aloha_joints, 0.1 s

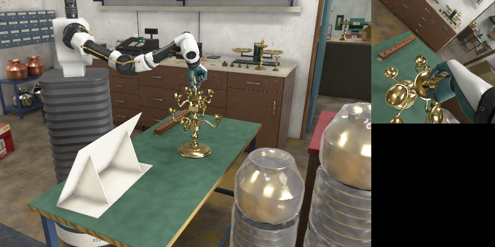R joints 59 35 56 58 -105 -63, 563 -445 341, 0 0 -100, 56 83 0, 34, tips 15 22 124, 23 71 125, 6 71 125, -10 41 66, -22 40 59. Torso joints 395. Base. Camera 199 -1879 740, 20 91 -37, 98 -22 -1
[1.037, 0.617, 0.984, 1.004, -1.838, -1.095, 0.35, 0.015, 0.022, 0.124, 0.023, 0.071, 0.125, 0.006, 0.071, 0.125, -0.010, 0.041, 0.066, -0.022, 0.040, 0.059, 0.395, 0.000, 0.000, 0.000]

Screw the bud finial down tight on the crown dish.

[1.037, 0.617, 0.984, 1.004, -1.838, -1.095, 0.28, 0.015, 0.024, 0.124, 0.023, 0.066, 0.125, 0.006, 0.066, 0.125, -0.010, 0.041, 0.066, -0.021, 0.040, 0.059, 0.395, 0.000, 0.000, 0.000]
